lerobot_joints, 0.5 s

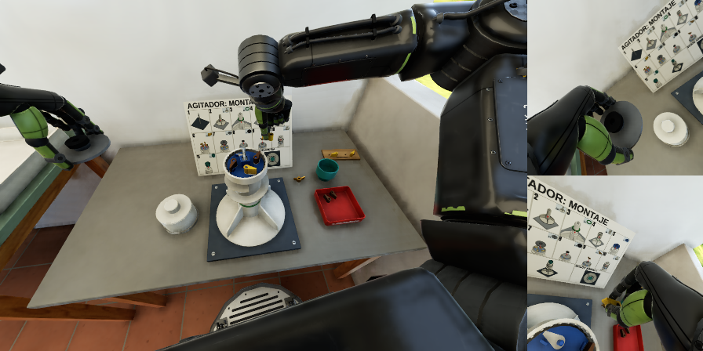R joints 122 30 -107 110 80 -91 107, 483 -129 288, 0 0 -100, 86 -51 0, 0, tips 15 36 124, 16 56 125, 6 43 71, -10 41 63, -22 40 57. L joints 119 67 -87 117 90 -83 42, 435 258 361, 0 -1 -100, -98 17 0, 80, tips 15 -3 125, 21 -99 126, 4 -97 126, -12 -94 121, -28 -95 107. Torso joints 330. Camera 97 -18 583, 62 -16 -77, -25 -97 0
{"right_j1.pos": 121.7, "right_j2.pos": 30.3, "right_j3.pos": -107.3, "right_j4.pos": 110.0, "right_j5.pos": 79.8, "right_j6.pos": -91.3, "right_j7.pos": 106.7, "right_grip.pos": 0, "right_thumb_x.pos": 14.9, "right_thumb_y.pos": 35.8, "right_thumb_z.pos": 124.1, "right_index_x.pos": 16.1, "right_index_y.pos": 55.8, "right_index_z.pos": 125.4, "right_middle_x.pos": 6.4, "right_middle_y.pos": 43.3, "right_middle_z.pos": 71.3, "right_ring_x.pos": -9.6, "right_ring_y.pos": 41.0, "right_ring_z.pos": 63.2, "right_little_x.pos": -21.5, "right_little_y.pos": 39.5, "right_little_z.pos": 57.3, "left_j1.pos": 119.2, "left_j2.pos": 67.0, "left_j3.pos": -87.1, "left_j4.pos": 117.4, "left_j5.pos": 89.6, "left_j6.pos": -83.1, "left_j7.pos": 42.3, "left_grip.pos": 83, "left_thumb_x.pos": 15.3, "left_thumb_y.pos": -3.2, "left_thumb_z.pos": 124.6, "left_index_x.pos": 20.9, "left_index_y.pos": -99.4, "left_index_z.pos": 126.2, "left_middle_x.pos": 4.4, "left_middle_y.pos": -97.2, "left_middle_z.pos": 125.7, "left_ring_x.pos": -12.4, "left_ring_y.pos": -93.7, "left_ring_z.pos": 121.5, "left_little_x.pos": -28.1, "left_little_y.pos": -94.9, "left_little_z.pos": 107.1, "t1.pos": 330.4}

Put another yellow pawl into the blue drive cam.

{"right_j1.pos": 125.6, "right_j2.pos": 16.8, "right_j3.pos": -99.9, "right_j4.pos": 104.1, "right_j5.pos": 89.7, "right_j6.pos": -99.5, "right_j7.pos": 114.4, "right_grip.pos": 1, "right_thumb_x.pos": 15.2, "right_thumb_y.pos": 39.1, "right_thumb_z.pos": 123.2, "right_index_x.pos": 16.3, "right_index_y.pos": 52.7, "right_index_z.pos": 124.4, "right_middle_x.pos": 6.3, "right_middle_y.pos": 43.3, "right_middle_z.pos": 71.7, "right_ring_x.pos": -9.6, "right_ring_y.pos": 41.0, "right_ring_z.pos": 63.5, "right_little_x.pos": -21.3, "right_little_y.pos": 39.5, "right_little_z.pos": 57.8, "left_j1.pos": 119.2, "left_j2.pos": 66.9, "left_j3.pos": -87.2, "left_j4.pos": 117.5, "left_j5.pos": 89.5, "left_j6.pos": -83.0, "left_j7.pos": 42.4, "left_grip.pos": 68, "left_thumb_x.pos": 15.2, "left_thumb_y.pos": -24.7, "left_thumb_z.pos": 123.6, "left_index_x.pos": 19.9, "left_index_y.pos": -91.5, "left_index_z.pos": 128.2, "left_middle_x.pos": 4.8, "left_middle_y.pos": -85.8, "left_middle_z.pos": 125.5, "left_ring_x.pos": -12.4, "left_ring_y.pos": -93.5, "left_ring_z.pos": 121.5, "left_little_x.pos": -28.1, "left_little_y.pos": -95.8, "left_little_z.pos": 107.2, "t1.pos": 330.4}
